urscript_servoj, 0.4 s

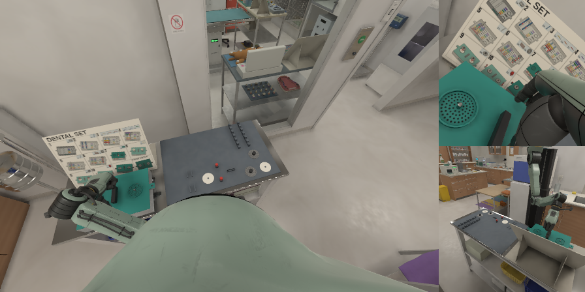R joints -64 17 103 -30 -96 45, 404 461 978, 1 -1 -100, 99 17 0, 80, tips 19 -11 148, 19 123 149, 8 52 89, -14 48 80. Torso joints 730. Base. Camera 102 -8 1699, 57 -6 -82, -11 -99 0
servoj([-1.1194, 0.2982, 1.8032, -0.5220, -1.6738, 0.7772])
rq_move(79)
set_thumb([0.019, -0.011, 0.148])
set_index([0.019, 0.123, 0.149])
set_middle([0.008, 0.052, 0.089])
set_ring([-0.014, 0.048, 0.080])
set_torso([0.730])
set_base([0.000, 0.000, 0.0000])

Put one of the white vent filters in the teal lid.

servoj([-1.1076, 0.2789, 1.8357, -0.5173, -1.6796, 0.7623])
rq_move(83)
set_thumb([0.019, -0.010, 0.149])
set_index([0.020, 0.120, 0.150])
set_ring([-0.014, 0.048, 0.079])
